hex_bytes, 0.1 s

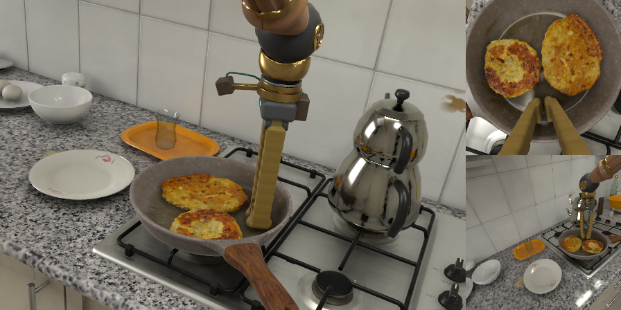R 101 481 746, 0 100 0, -1 0 100, 5. Camera 1444, 5 45 89, 99 -11 0

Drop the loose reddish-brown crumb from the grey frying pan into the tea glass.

815801804800800800F2A
